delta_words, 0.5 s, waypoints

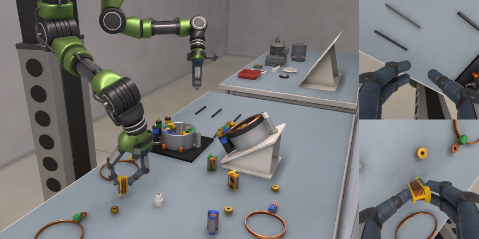R -151 501 790, -33 94 -8, -92 -34 -22, 22, tips 0 -20 144, 12 19 146, -12 19 146. L 73 414 1380, 0 100 0, -2 0 -100, 26, tips 0 22 146, 12 -21 147, -12 -21 147. Base. Camera 1365, 0 38 92, 100 0 0

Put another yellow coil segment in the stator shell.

R right 82 up 44 away 123 tipaway 3 ccw 35 tipright 3 close 15t500519492i500484494m500484494 L right 0 close 1t500500500i500500500m500500501 B500500500
